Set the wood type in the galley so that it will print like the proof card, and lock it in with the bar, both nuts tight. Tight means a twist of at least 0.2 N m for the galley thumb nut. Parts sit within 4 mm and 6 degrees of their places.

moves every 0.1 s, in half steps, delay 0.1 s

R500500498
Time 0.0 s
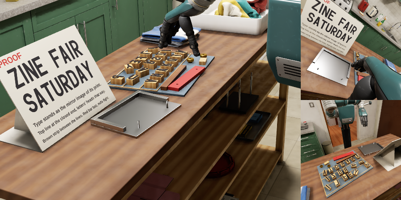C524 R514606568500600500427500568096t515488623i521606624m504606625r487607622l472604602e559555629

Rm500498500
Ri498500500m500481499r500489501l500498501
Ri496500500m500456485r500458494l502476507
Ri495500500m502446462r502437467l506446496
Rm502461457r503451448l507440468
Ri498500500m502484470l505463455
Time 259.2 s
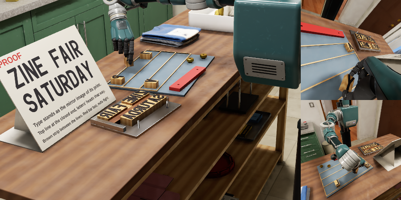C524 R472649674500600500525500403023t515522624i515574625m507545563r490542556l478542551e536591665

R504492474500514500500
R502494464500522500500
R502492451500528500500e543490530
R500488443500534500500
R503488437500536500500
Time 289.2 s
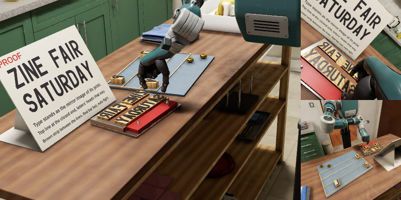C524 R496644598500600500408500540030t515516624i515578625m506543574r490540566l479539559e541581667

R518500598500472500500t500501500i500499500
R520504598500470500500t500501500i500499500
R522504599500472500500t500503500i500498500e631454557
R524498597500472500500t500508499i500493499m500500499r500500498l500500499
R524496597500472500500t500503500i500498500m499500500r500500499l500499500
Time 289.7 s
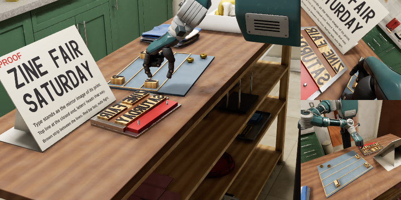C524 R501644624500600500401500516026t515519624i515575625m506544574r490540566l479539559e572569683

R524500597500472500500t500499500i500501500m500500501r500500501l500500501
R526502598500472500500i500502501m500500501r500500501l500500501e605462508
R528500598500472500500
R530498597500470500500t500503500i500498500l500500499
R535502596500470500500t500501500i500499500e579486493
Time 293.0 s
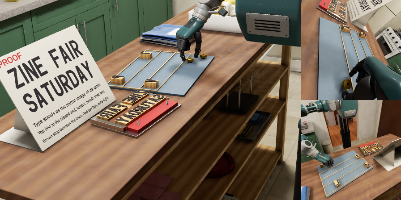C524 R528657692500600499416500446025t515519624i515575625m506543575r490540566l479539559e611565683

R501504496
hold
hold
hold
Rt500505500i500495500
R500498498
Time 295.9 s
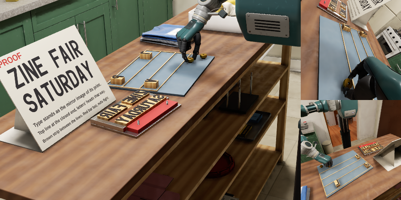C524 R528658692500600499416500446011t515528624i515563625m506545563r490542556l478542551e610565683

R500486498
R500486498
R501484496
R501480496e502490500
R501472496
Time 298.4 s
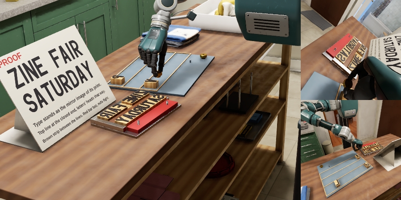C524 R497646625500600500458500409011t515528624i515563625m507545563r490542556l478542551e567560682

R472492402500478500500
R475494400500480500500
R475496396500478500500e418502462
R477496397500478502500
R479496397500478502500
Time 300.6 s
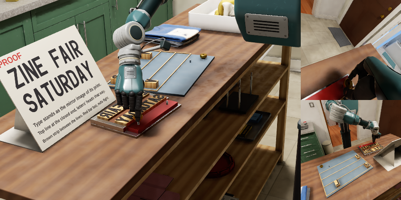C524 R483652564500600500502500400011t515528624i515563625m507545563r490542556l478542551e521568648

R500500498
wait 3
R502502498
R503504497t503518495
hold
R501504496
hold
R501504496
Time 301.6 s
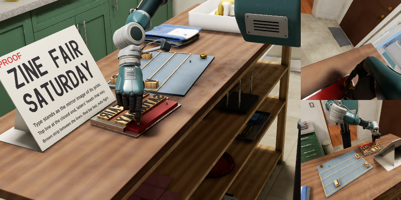C524 R483653563500600500501500400010t516528624i515563625m507545563r490542556l478542551e521569648

R502504498
R502506498
hold
R500502498
R502502498
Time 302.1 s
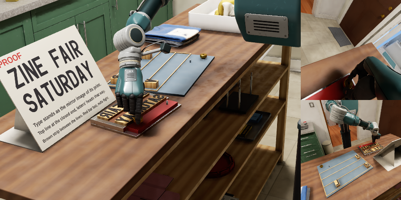C524 R483654564500600500502500400011t516528624i515563625m507545563r490542556l478542551e521570648

hold
hold
R502500498500516500500
R502500498500532500500
R500500498500540500500e503474507
R500500498502542500500e505484507
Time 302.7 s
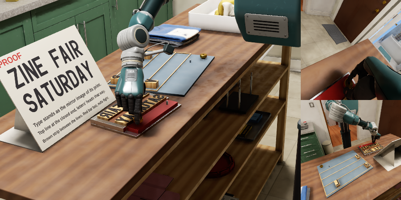C524 R484654564500600500484500401010t515529624i515563625m507545563r490542556l478542551e521566649

R500502498502542500500e506496510
R500502498500542500500e511514515
R502502498500542500500e520540521
R502502498500542500500
R502502498500544500500
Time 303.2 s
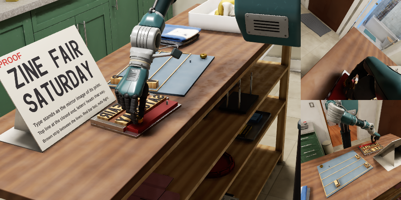C524 R484654564500600500451500413010t515529624i515563625m507545563r490542556l478542551e524571653

R502504500500544500500
R502502500500544500500
R502502500502542500500
R502502500502542500500
R504502501502542498500
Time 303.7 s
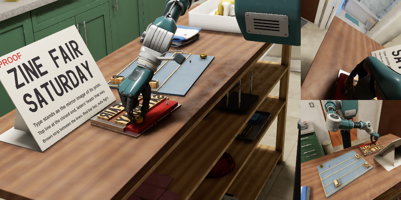C524 R484654564500600500423500436010t515529624i515564625m507545563r490542556l478542551e530585655

R504502501500544498500e506540489
R504502501500544498500
R504502501502542500500
R504502501502538500500
R502502500502526498500
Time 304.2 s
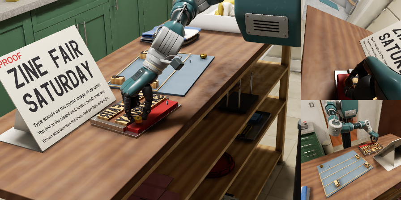C524 R484654564500600499405499467010t516530624i515564626m507545563r490542556l478542551e531594652

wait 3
Rt500508498i501491498
Rt499500500i500499500
Rt500499500i500501500
Rt500498500i500501500
R502502500500500500500t500498500i500501500
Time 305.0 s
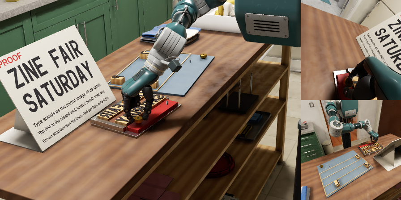C524 R484654564501600500404501472013t516528624i515567626m507545563r490542556l478542551e531595651

Rt500497500i500502500
Rt500496500i500505499m500499504r500500503l501498502
Rt500496500i500505499m500498507r500499504l500499502
Rm500498507r501497504l501498505
Ri500504500m500500506r500499505l500499504
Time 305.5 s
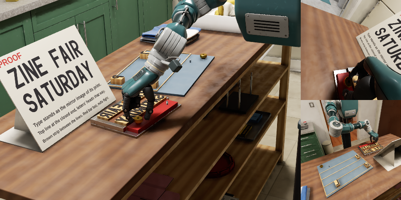C524 R484655565501600499404500472018t515523624i515570625m507542569r490541560l478540554e531595651

R499500496500492500500m500501505r500499505
R499498496500478502500r500500504l500500502
R499498496500466502500e497468516
R501500496500462500500r500500502l500500502
R501500496500460500500i500499500r500500501
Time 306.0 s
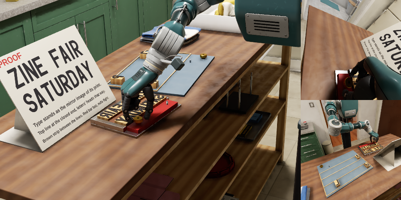C524 R484654564500600500411500454021t515523624i515573625m507543574r490540565l478539558e531590653

R501500496500460500500i500498500
R500500498500460500500i500498500l501500501
R500500498500460500500
R501500496500460500500
R503500497500460500500e479442493
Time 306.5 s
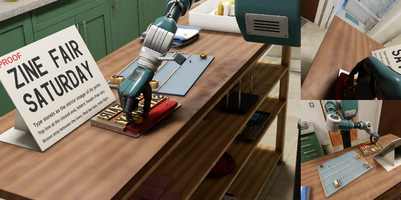C524 R484655564500600500433500426020t515523624i515571625m507543574r490540566l479539560e528580655

R503500497500462500500
R500498500500462500500e476442487
R500500498500462500500e482462488
R500498498500460500500e490484492
R501498496500460500500e499512496
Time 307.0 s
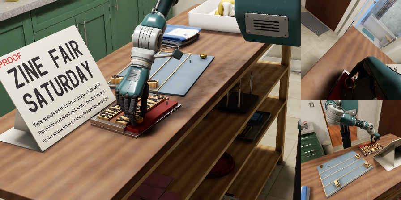C524 R484654564500600500461500408020t515523624i515571625m507543574r490540566l479539560e524569652

R503500497500460500500
R503498497500460500500
R503500497500460500500
R501498496500468500500
hold
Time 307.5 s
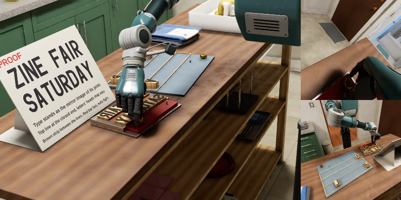C524 R484654564500600500492500400020t515523624i515571625m507543574r490540566l479539560e524576651

R500500498500494500500
hold
Rt500505500i500497500
hold
Ri500496500
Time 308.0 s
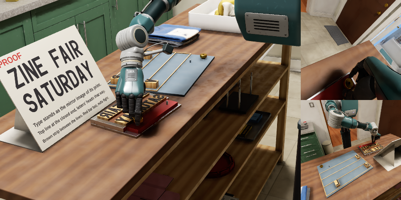C524 R484654564500600499495499400015t515526624i516569625m507543574r490540566l479539560e524577651

Rt500504500i500497500
Rt500504500i500497500
Rt500499500i500497500
Ri500499500
Rt500507498i500495499r500500499l500500499
Rt501513497i501490497m500500497r500500497l500500497
Rt500509498i500494498
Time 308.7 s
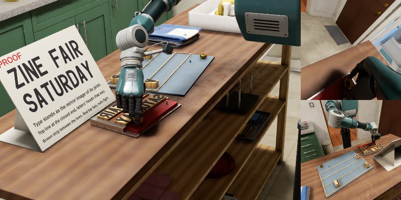C524 R484654564500600499495499400011t515529624i515565625m507543573r490540565l479540558e524577651

R500500498500504500500m500500497r500500497l500500497
R501500496500510500500m500500497r500500497
R498500498502518500500i501493498m500500497r500500497l501501498
R498502498502528500500m500500497r500500497l501501498
R498502498500536500500t501508498m500500497r500501497l500501498
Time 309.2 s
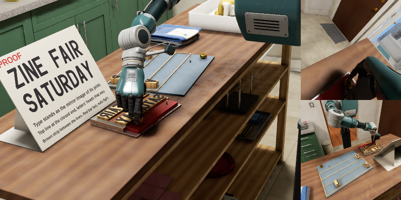C524 R484654564500600500483500401010t515529624i515565624m507544568r490540560l479540554e524574652

R501502496500540500500t501509498m500500497l500500498
R501500496500540500500t501508498i501494499m500500497r500501498l500500498e505494507
R501502496500540500500t501507498i501495499l500501498
R501502496500540500500t502509498i501493499m500501498r500501499
R501500496500540500500t502511497i501492498r499501499
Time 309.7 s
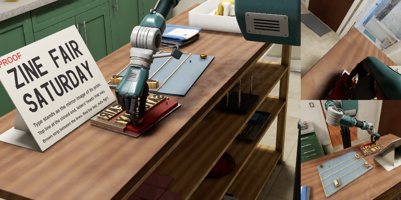C524 R484655564500600500451500413010t514529624i516565625m507544564r490541557l478542551e526574654

R500500498500540500500t503513497i501490498r499501499
R500500498500540500500t503514496i501489497r500501499
R501502496500540500500t503516495i501487496r500501499
R501502496502540500500t503516495i502486495
R501502496502540500500t503515496i502488497
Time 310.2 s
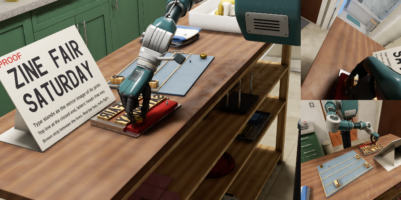C524 R484655564500600499425500434010t514530624i515564625m507545563r490543556l478542551e531586655

R501502496500540500500t503516495i502487496
R501502496500540500500
R501500496500540500500t503517495e499530484
R499500496502532500500
hold
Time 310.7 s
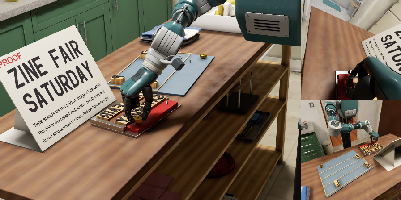C524 R484655564500600499407500463010t514530624i515564625m507545563r490543556l478542551e532595652

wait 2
Rt502509498i501493498
Rt499500500i500499500
Rt500499500i500501500
R500502498500500500500t500499500i500502500
Rt501499500i500503500
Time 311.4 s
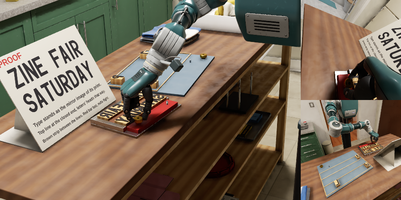C524 R484655564500600500407500464013t513527624i515565625m507545563r490543556l478542551e532595651

Rt501498500i500503500
Ri500501500
hold
Rt500498500i500501501m500499505r500500503l500498504
Ri500502501m500500506r500499504l500499503
R503498497500490500500i500502500m500500506r500498507l500498506
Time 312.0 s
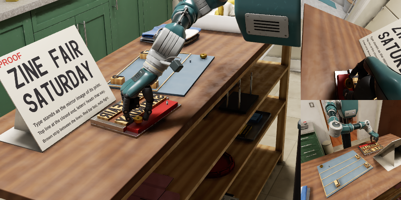C524 R484655564500600499407500464018t514524624i515569625m507544567r490542559l478540554e532596651

R503498497500476500500t501499500m499500506r500499504
R502496498500464500500i500501500m499499504r500501503l501499504
R500498498500460500500m500500503r500500502
R500498498500458500500m500500502r500500502
R501500496500458500500l500500501
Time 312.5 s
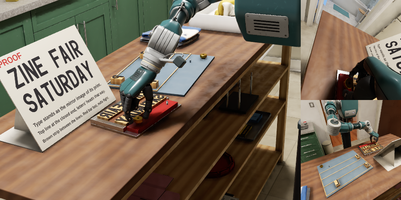C524 R484654564500600500420500439019t515523624i515571625m506543573r490541564l479539559e531589655

R500498498500458500500r500499501e485448505
R501500496500460500500r500499501
R500500498500460500500
R502502498500458498500
R500498500500458500500
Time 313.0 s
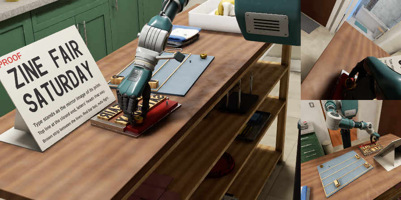C524 R484654564500600500447500415019t515523624i515571625m506543574r490540566l479539560e527576654

R500500498500460500500
R502500498500460500500
R502500498500458500500
R503500497500458500500
R503500497500458500500
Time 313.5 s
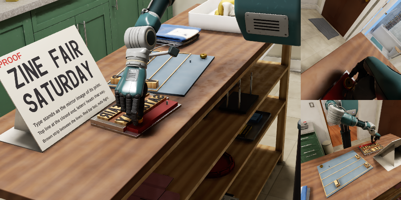C524 R484654564500600500480500402019t515523624i515571625m506543574r490540566l479539560e524571652

R503498497500466500500
hold
hold
hold
R500500498500500500500t500505500i500495500
hold
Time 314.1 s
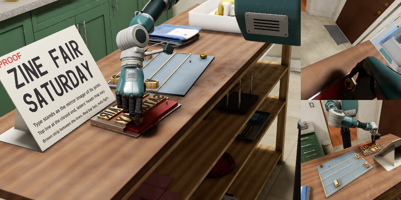C524 R484654564500600500495500400018t515524624i515570625m506543574r490540566l479539560e524575651

Rt500505500i500495500
Rt500504500i500495500
Rt500499500i500495500
Rt500504499i500496499
Rt500511497i501490497m500500497r500500498l500501498
Rt501517495i502484494r500500497l501500497
R502500498500502500500t501517495m500500497r500500497l501500497
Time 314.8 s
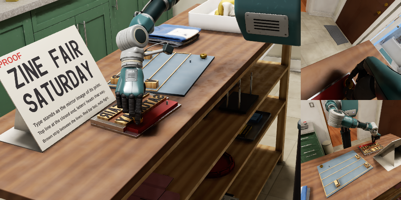C524 R484654564500600500495500400010t515529624i515564625m506544572r490540564l479539558e524576651

R502500498500508500500t501517495i503483494m500500497r500500497l501501498
R500502500500518500500m500500497r500500497l501500498
R500502500502530500500m500500497r500500497l500500498
R500502498502536500500m500500497r500500497l500500498e501482506
R500502498500540500500
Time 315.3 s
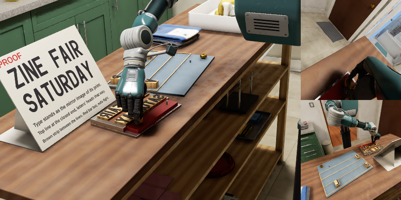C524 R484655564500600500477500403010t514529624i516564625m506544568r490540559l479540554e524572652

R500500498500540500500t503517495m500500497r500501498l500501498
R500500498500540500500
R500500498500538500500m500500497r500501498l500501498
R500502498500540500500
R500502498500540500500
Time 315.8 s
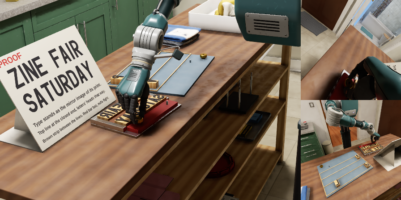C524 R484655564500600499446500416010t514529624i516564625m506544563r490541557l479541551e526575654

R500500500500540500500i502484495m500501499r499501499l500501499
R500500500502540500500
R500502500502540500500
R500502498500540500500
R500502498500540500500
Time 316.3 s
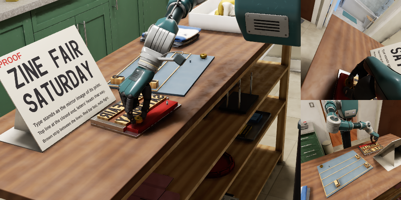C524 R484655564500600499420500440010t515530624i515564625m506545562r490542556l478542551e531588655

R500502498500540500500e503534486
R500500498502540500500
R502500498502532500500
hold
hold
